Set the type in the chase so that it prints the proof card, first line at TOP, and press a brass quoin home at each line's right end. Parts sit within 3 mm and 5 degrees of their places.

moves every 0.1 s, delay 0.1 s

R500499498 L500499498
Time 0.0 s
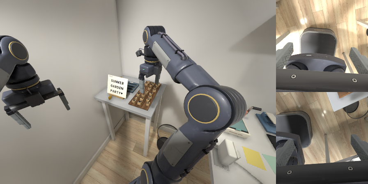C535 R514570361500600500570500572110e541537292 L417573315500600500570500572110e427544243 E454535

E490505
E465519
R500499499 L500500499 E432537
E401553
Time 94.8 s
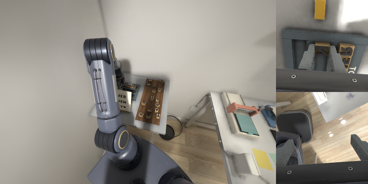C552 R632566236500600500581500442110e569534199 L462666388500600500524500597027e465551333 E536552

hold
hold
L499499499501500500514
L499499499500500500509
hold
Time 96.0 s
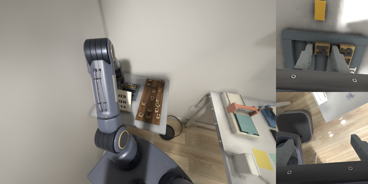C552 R633566236500600500581500442110e569534199 L462666388500600499524501597036e465551333 E536552

L503485499
L509482499501501500500
L520484499
L530490498500501500500
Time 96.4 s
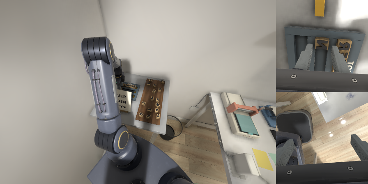C552 R633566236500600500581500442110e569534199 L464661388500600500525500597036e465548330 E536552

L535494499
L537496499500501500500e512500501
L536497499500501500500
L536498498500501500500
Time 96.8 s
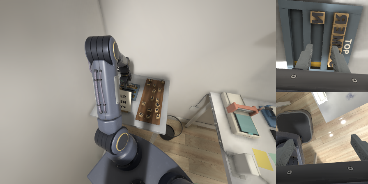C552 R633566236500600500581500442110e569534199 L478658388500600500526500597036e470547329 E536552

L537498498500501500500
L536498497
L535498497500501500500
L535498498
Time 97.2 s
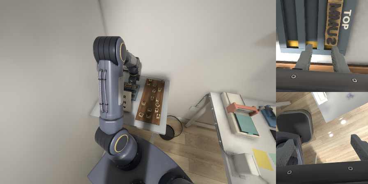C552 R632566236500600500581500442110e569534199 L493657387500600500527500596036e477548330 E536552

L535498499500501499500
L535499499500501499500
L535500500500501500500
L536501499500501500500
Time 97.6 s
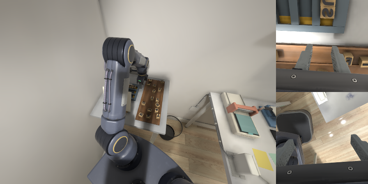C552 R632566236500600500581500442110e568534199 L508657387500600500528500596036e484549330 E536552

L534501499500501500500
L534500499
L535501498500501499500
L535502498
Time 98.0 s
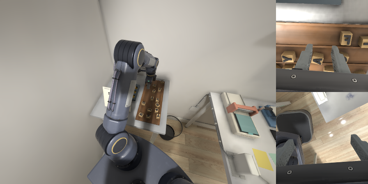C552 R632566236500600500581500442110e568534199 L523657387500600500530501596036e493552331 E536552

L535502499501501500500
L535503499501502500500
L530507499
L524511499
